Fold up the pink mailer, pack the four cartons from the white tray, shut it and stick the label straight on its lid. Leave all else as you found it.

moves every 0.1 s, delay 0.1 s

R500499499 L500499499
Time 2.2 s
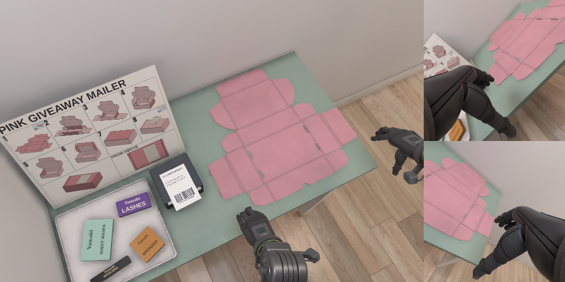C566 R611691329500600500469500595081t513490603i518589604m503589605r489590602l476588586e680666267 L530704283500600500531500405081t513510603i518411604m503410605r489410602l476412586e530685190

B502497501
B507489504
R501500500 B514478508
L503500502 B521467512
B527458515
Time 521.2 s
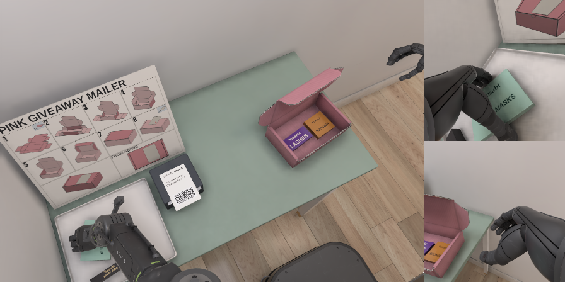C566 R632690393443578476452492587042t513512605i518567605m503567605r490567602l477569592e717647327 L421734285500600500600500504081t513516601i518405601m503405603r490405599l476407582e495652244

hold
hold
hold
L501498498
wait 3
Lt500496502i500503502m500503502r500501501l500506504
Lt500494503i500505503m500506503r500503502l500508505
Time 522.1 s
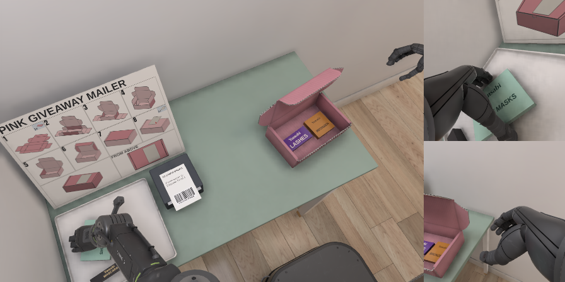C566 R632690393443578476452491587042t513512605i518567605m503567605r490567602l477569592e717647327 L421734284500600500600500505081t513516601i518405601m503405603r490405599l476407582e495652243

Li500506503m500506502r500504502
Lt500495502i500506503m500506501r500504502l500502501
Lt500495501i500505501m500505500r500504502
Li500504501m500506500r500504501
Lt500502499i500499500m500506500r500505500l500496498
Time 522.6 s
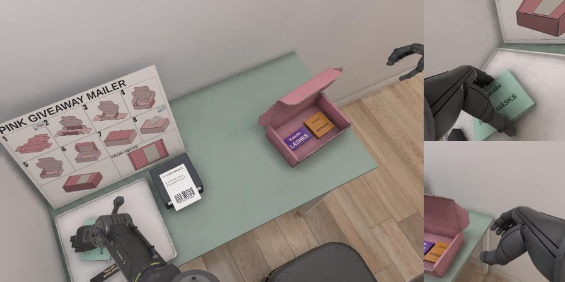C566 R632690393443578476452491587042t513512605i518567605m503567605r490567602l477569592e717647327 L421734284500600500600500505081t513509604i518414605m503412605r490410602l476414587e495652243

Lm500506500r500505500
Lm500506501r500505500
Lm500506500r500506500
Lr500505500
Lt499486503i500503501m500502500l500502501
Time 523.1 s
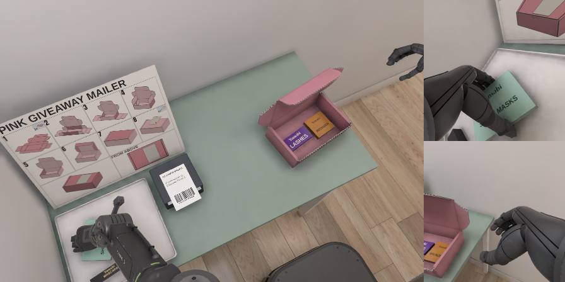C566 R632690393443578476452491587042t513512605i518567605m503567605r490567602l477569592e717647327 L421734284500600500600500504081t513511603i518414605m503419605r490418602l476410585e495652243

Lt500477504i500507502m500502501
Lt500471503i500510503m500505501r500504501
L500499499t500475502m500508500l500499499
L500491499i500509502m500510500l500498499
L500479499t499477502
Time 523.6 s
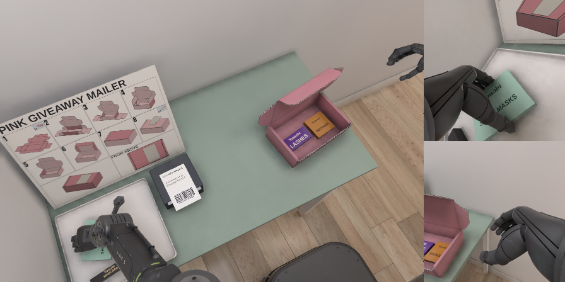C566 R633690393443578476452491587042t513512605i518567605m503567605r490567602l477569592e717647327 L421734284500600500600500504076t514506604i518416606m503418605r489418602l476412586e495652243

L501461498
L502446498l500502501
L502437498
L502437499
L501455500t498477502m501509500r501505500l500499499
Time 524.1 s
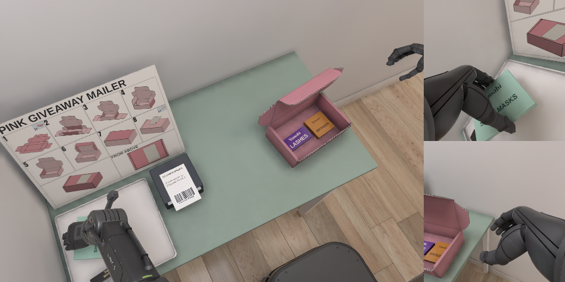C566 R632690393443578476452491587042t513512605i518567605m503567605r490567602l477569592e717647327 L421717284500600500600500505076t514506604i518416606m503418605r489418602l476412586e492642234

L501477500
hold
hold
hold
L522498508500503500500
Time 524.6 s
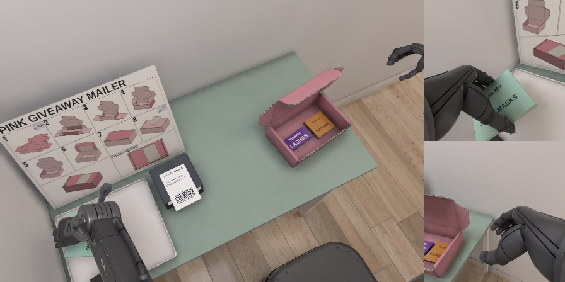C566 R632690394443578476452492587042t513512605i518567605m503567605r490567602l477569592e717647328 L421706284500600500600500505076t513506604i518416606m503418605r490418602l476411585e492637230

L544498516500507500500
L560498522500509500500
L564499522500510500500e500495487
L563499522500510499500e500496492
L562500522500510499500e500496498
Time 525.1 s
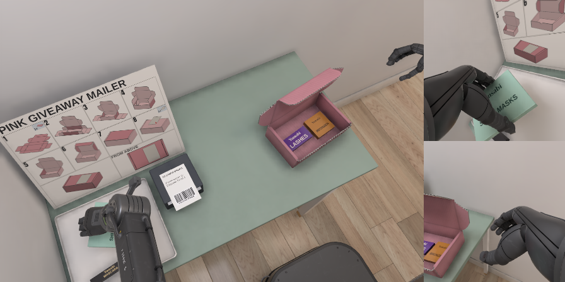C566 R632690393443578476452491587042t513512605i518567605m503567605r490567602l477569592e717647327 L438706291499600499600501495076t513506604i518417606m503418605r490418602l476411585e492636224

Re499500502 L563500521500511499500e500498501
L565499521500511499500e500497505
L564499521500511499500
L563499521500510499500
L563500521500510499500
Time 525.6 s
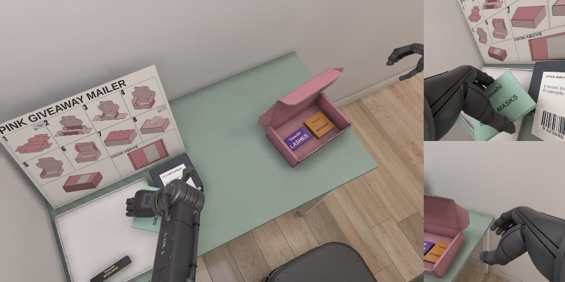C566 R632690394442578476452491587042t513512605i518567605m503567605r490567602l477569592e717646328 L466706301499600500598501479076t513506604i518417606m503418605r490418602l476411585e492635224

L563499521500511499500
L562499521500511499500e502497530
L561499521500511499500e503497533
L561499521500510499500t498478502i499509502r500506501l500499500e504495536
L561500521500510499500e508492543
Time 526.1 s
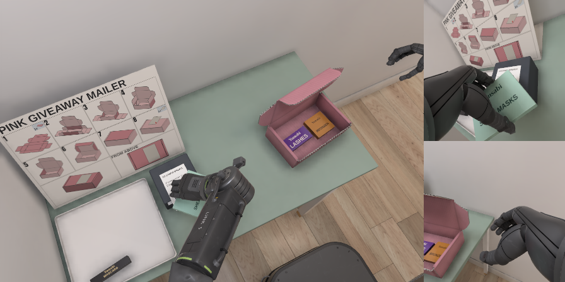C566 R632690394443578476452491587042t513512605i518567605m503567605r490567602l477569592e717646328 L493706311499600500593500464076t513506604i518417606m504418605r490418602l476411585e492634235

L561499522500510499500e512484549
L559499522500511500500l500502501e516481552
L559500523500511500500e521480554
L559502524500511500500e528479558
Re499504500 L558504529500510499500l500499499e534484558
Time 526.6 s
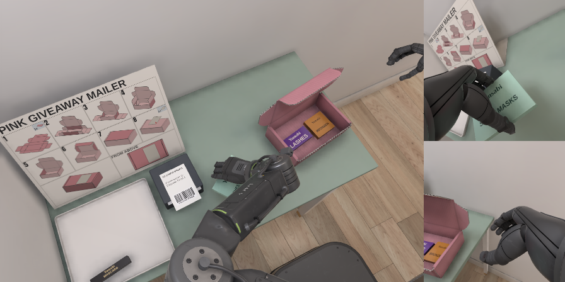C566 R633690394443578476452491587042t513512605i518567605m503567605r490567602l477569592e717646328 L520706321499600500586500450076t513506604i517417606m503418605r490419602l476412585e497628256

L556504534500510499500e535494554
L555504537500510499500e538496550
L553504537501510500500e542495547
L552504537501511500500e544498543
L551504538501511500500e542504537
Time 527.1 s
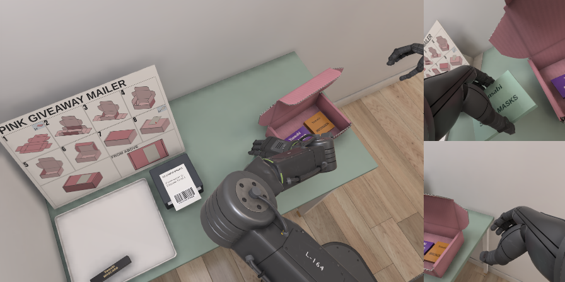C566 R633690394443578476452492587042t513512605i518567605m503567605r490567602l477569592e717647328 L545708336500600499578500437076t513507604i517417606m503419605r490419602l476411584e514624280

L552504539500511499500e539514532
L552504540501510499500e539520529
L551505542501510499500e540522526
L547507543501510500500e543523524
L537518541501511500500
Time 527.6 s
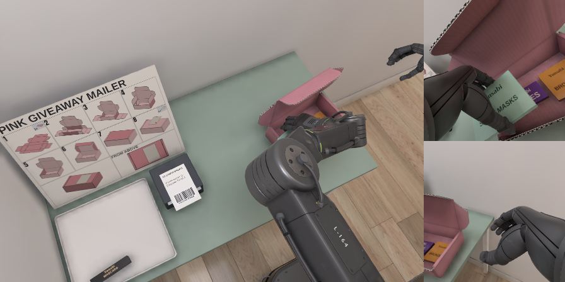C566 R633690394443578476452492587042t513512605i518567605m503567605r490567602l477569592e717647327 L568710354500600499567500426076t513507604i517417606m503419605r490419602l476411584e532629295

L527527535501510499500e528539511
L513529522501507499500e516542505
L504526509e505538499
L498522501502501500500e501533497
L497520497t500478502e498530495
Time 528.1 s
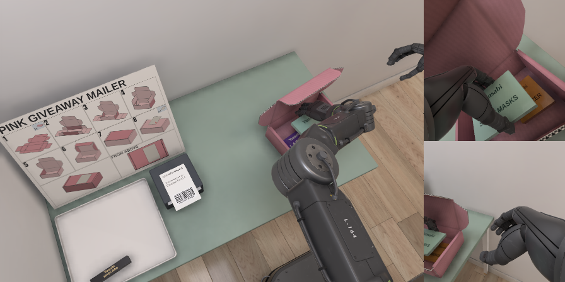C566 R633690394442578476452491587042t513512605i518567605m503567605r490567602l477569592e717647327 L580721368500600499557499418076t513507604i517417606m503419605r490419602l476411584e544643300

L497516497
L498514498
L499510499
L499508499e502512498
L499505498
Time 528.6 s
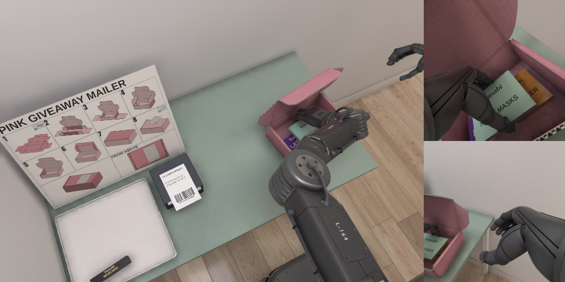C566 R633690394442578476452491587042t513512605i518567605m503567605r490567602l477569592e717647327 L579728368500600500557500418076t513507604i517417606m503419606r490419602l476411584e544652299

hold
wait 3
Lt498479502m500508500
hold
L499500498
hold
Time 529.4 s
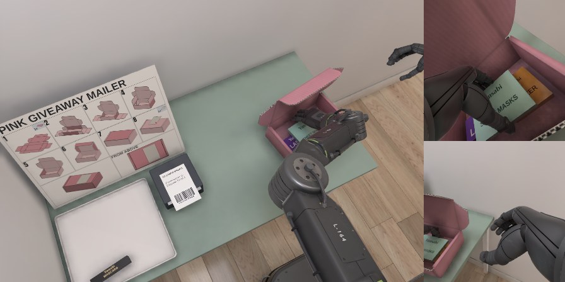C566 R633690394442578476452491587042t513512605i518567605m503567605r490567602l477569592e717647327 L579730368500600500557500418076t513507604i517417606m503419606r490419602l476411584e543654298

hold
L499499499
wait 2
L499499498t499490502i500504501m500504500r500502500
L500499497t501500500i500499500m500500501r500501500
Lt500501500m500499500r500499500l500499499
Lt500501500i500498500m500498500r500498500l500498499
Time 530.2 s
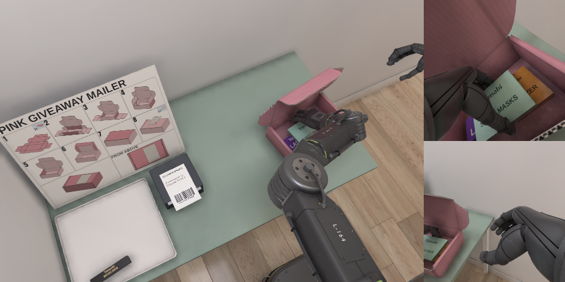C566 R633690394442578476452491587042t513512605i518567605m503567605r490567602l477569592e717647327 L579730367500600500557500418079t514509604i517416606m503418606r489419602l476411584e543654298

Lt500501500i500498499m500498500r500497500l500497498
Lt500501500i500497499m500497500r500497500l500497498
Lt500502499i500496498m500496499r500496500
L499498499t500502499i500498499m500495499r500495500
L499492499i500499500m500496500r500495500l500501501
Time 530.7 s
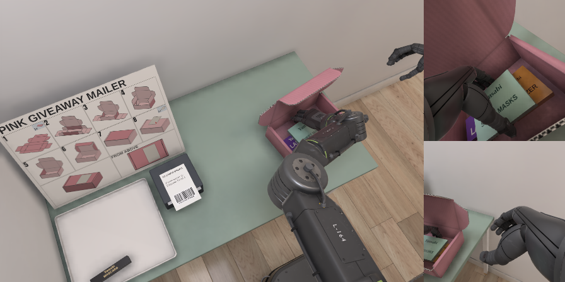C566 R633690394442578476452491587042t513512605i518567605m503567605r490567602l477569592e717647327 L579730367500600500557500418081t513511603i517413604m503414605r489414602l476407582e543654298

L499482497t499500500i500499500m500497500l500502502
L497466492i500499500l500503503
L492455484l500504503e477471496
L482456472e466462490
L474466464e464461486
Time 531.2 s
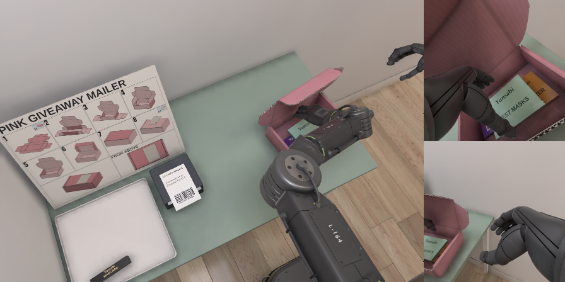C566 R633690394442578476452491587042t513512605i518567605m503567605r490567602l477569592e717647327 L577718364500600501557501418081t512511603i517411604m503410605r489410602l476411585e538649297

L477480470e472474487
Le487487493
L496498494
hold
hold
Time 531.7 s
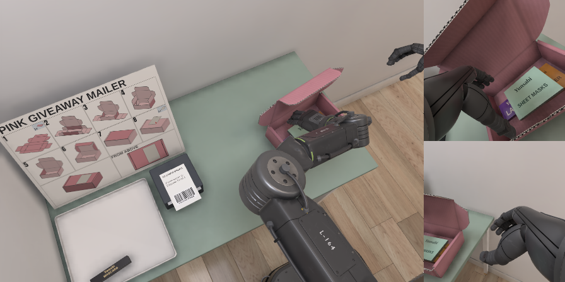C566 R633690394442578476452491587042t513512605i518567605m503567605r490567602l477569592e717647327 L571711356500600501557500418081t512511603i517411604m503410605r489410602l476412585e528638293

hold
hold
L483497484t500495501i500505501m500506500r500506500l500504502e486489492
L467495470t500490502i500511501m500512500r500512500l500508504e472478480
L453493460t500488501i500511500m500512500r500511500l500507504e459477468
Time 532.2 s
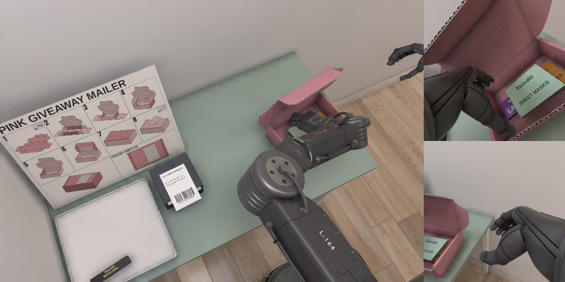C566 R633690394442578476452491587042t513512605i518567605m503567605r490567602l477569592e717647328 L568711353500600500557500418081t512508604i517415605m503414605r489414603l477414587e527637292

L449493457t500486501i500511500m500512500r500511500e458483462
L447493458t500488500i500512500m500512500r500511500l500502501e457487456
L446494459t500489500i500506500m500511500r500511500l500506502
L446492460t500496500i501505500m500505500r500505500l500509502
L446492461t500496500i501503500m500503500r500504500l500509501
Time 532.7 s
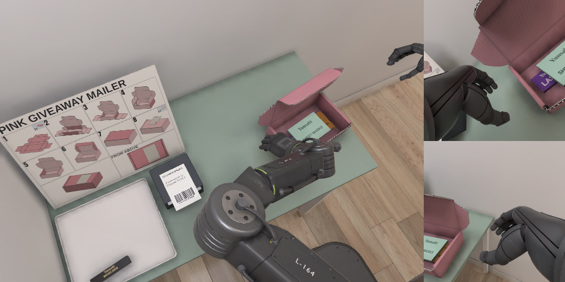C566 R633690394442578476452491587042t513512605i518567605m503567605r490567602l477569592e717647327 L545708336500600501557501418045t512489605i517431605m503433605r489432602l477423591e508629275

L447493460t500497500i500503500l500507500
L447495461t501484497i499508499m500505499
L446498461t500500499i500501500m500501500e477512429
L445499461t500503500e483516427
L444501462e489518427
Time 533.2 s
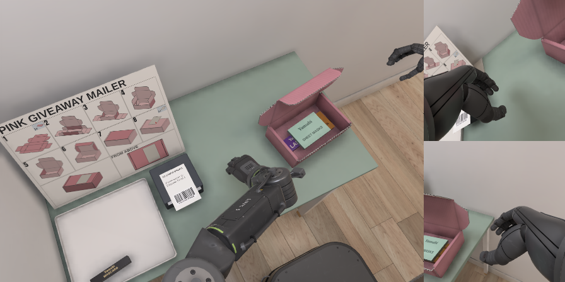C566 R633690394442578476452491587042t513512605i518567605m503567605r490567602l477569592e717647327 L522706318500600500557500418033t513482604i517437605m503436605r489434603l477432591e494629246

L443501463m500499500e496516432
L443502464e502512438
L442501464
L443500464
L443500464
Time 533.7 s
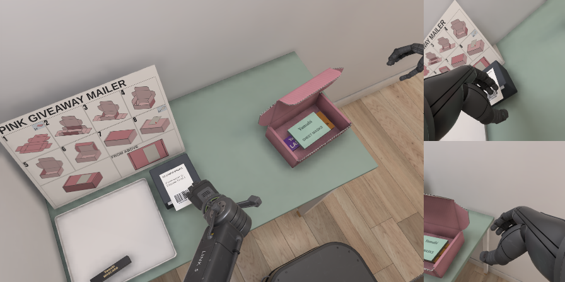C566 R633690393442578476452491587042t513512605i518567605m503567605r490567602l477569592e717647328 L496706302500600500557500418039t513486604i518435605m503435605r489434603l477432591e493636216

L443501464
L444501464
L445502463
L445501463
L445501463e509505484
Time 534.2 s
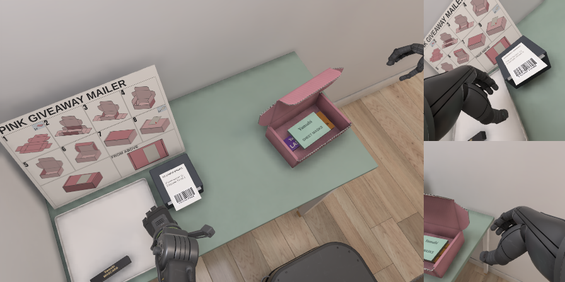C566 R632690393443578476452491587042t513512605i518567605m503567605r490567602l477569592e717647328 L471707287501600500557500418039t513486604i518435605m503435605r489434603l477432591e498639198

L445500462e506505487
L446500463
L446501463
L447505465
L451512467
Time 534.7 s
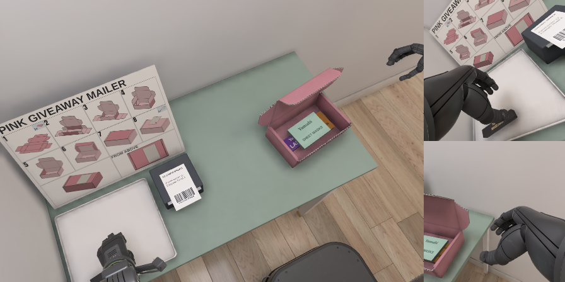C566 R632690393443578476452491587042t513512605i518567605m503567605r490567602l477569592e717647328 L447708270501600500557500418039t513486604i518435605m503435605r489434603l477432591e500640193

L465530477
L481544487
L493538495
hold
hold
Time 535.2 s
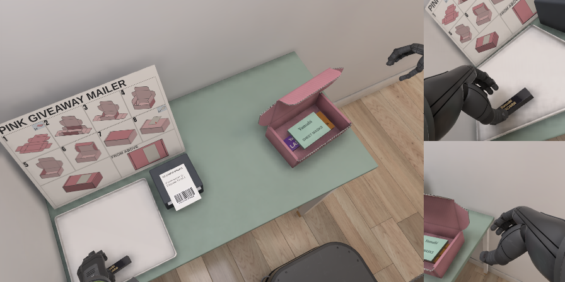C566 R632690393443578476452492587042t513512605i518567605m503567605r490567602l477569592e717647328 L435720263501600500557500418039t513486604i518435605m503435605r489434603l477432591e496640201

hold
hold
hold
hold
L502500500
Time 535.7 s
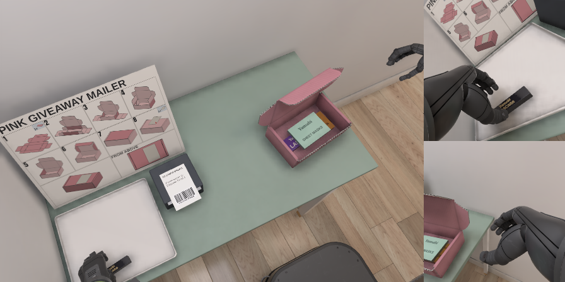C566 R632690393443578476452491587042t513512605i518567605m503567605r490567602l477569592e717647328 L435722263500600500557500418039t513486604i518435605m503435605r489434603l477432591e496640202

L503499500
hold
hold
hold
L500511501
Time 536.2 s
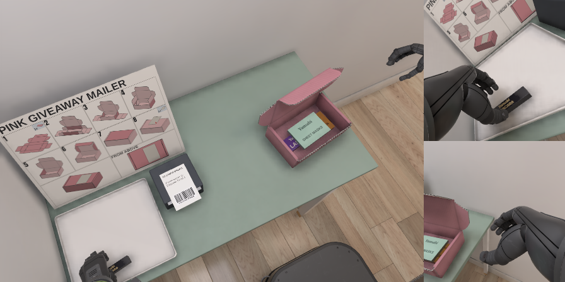C566 R632690393443578476452491587042t513512605i518567605m503567605r490567602l477569592e717647328 L436722263500600500557500418039t513486604i518435605m503435605r489434603l477432591e496640202

L499522501
L499525501
L500520500
L501516500
L501513499
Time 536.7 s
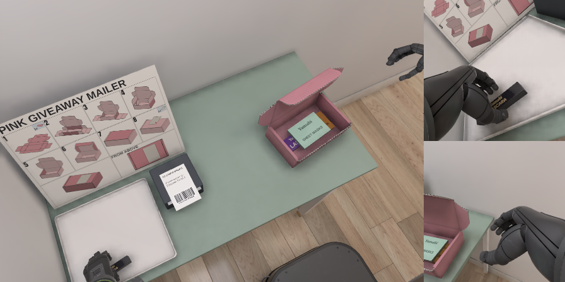C566 R632690394443578476452492587042t513512605i518567605m503567605r490567602l477569592e717647328 L435730263500600500557500418039t513486604i518435605m503435605r489434603l477432591e495642207

L501508500
hold
hold
hold
Lt500497500i500503500m500503500r500503500l500504500
Lt500495500i500505500m500505500r500506500l500506500
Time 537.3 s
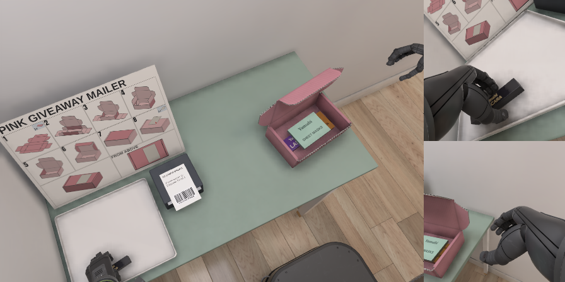C566 R632690393443578476452491587042t513512605i518567605m503567605r490567602l477569592e717647328 L435733263500600500557500418039t513486604i518435605m503435605r489435603l477433591e494644209

Li500505500m500505500l500506500
Lt500496500i500505500m500505500r500506500l500506500
Lt500496500i500505500m500505500r500506500l500505500
Li500505500m500505500r500506500l500505500
Lt500496500i500505500m500505500r500506500l500505500
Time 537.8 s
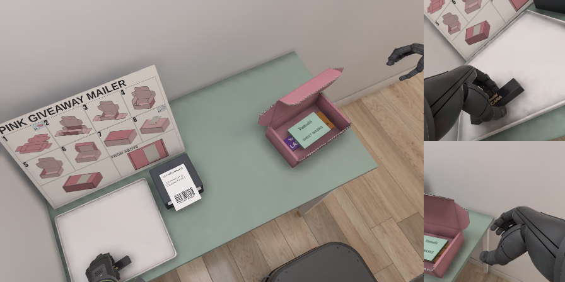C566 R632690393443578476452492587042t513512605i518567605m503567605r490567602l477569592e717647328 L435733263500600500557500418024t513480604i518443605m503443605r489444603l477442591e494644209

Lt500496500i500505500m500505500r500506500l500505500
Lt500496500i500505500m500505500r500506500l500505500
Lt500501500i500506500m500505500r500501499l500505500
L501500499t500498500i500502500m500501500r500502499l500505500
Lt500490498i500503499m500501499r500502499
